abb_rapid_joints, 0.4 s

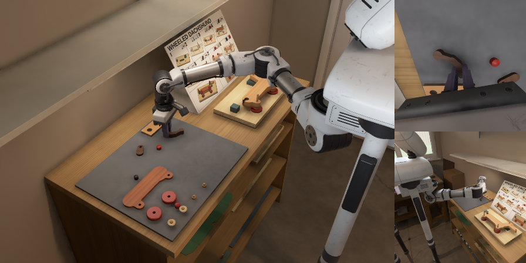R joints 41 96 -96 90 -84 84 36, 796 33 25, 0 0 -100, -21 98 0, 12. Torso joints 620. Base. Camera 88 900 956, 42 -64 -64, -84 -54 -1
MoveAbsJ [41.4,96.0,-96.4,90.4,-83.9,83.7,35.9], vmax, fine, tool0;
g_MoveTo 11.7;
Set_torso [620.3];
Set_base [0.0,0.0,0.0];

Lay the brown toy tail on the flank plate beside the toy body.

MoveAbsJ [42.8,96.9,-94.2,91.4,-82.3,83.7,35.5], vmax, fine, tool0;
g_MoveTo 0.0;
